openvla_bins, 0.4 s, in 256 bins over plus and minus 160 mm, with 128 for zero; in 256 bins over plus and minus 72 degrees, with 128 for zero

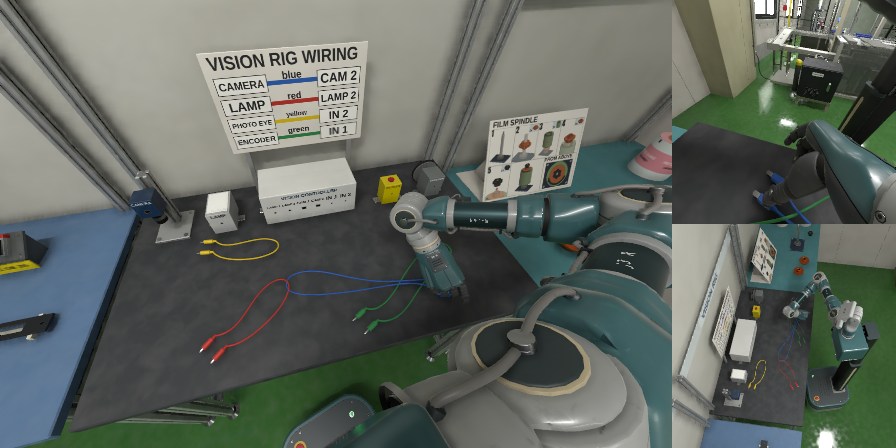R 286 141 586, 49 48 73, 19 75 -63, 52, tips 15 2 127, 16 93 125, 6 44 74, -10 40 66, -21 39 60. Base. Camera 620, 0 -64 -77

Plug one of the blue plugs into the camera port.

127 140 142 127 136 138 84 128 136 128 128 115 128 128 128 128 128 128 128 128 128 128 128 128 128
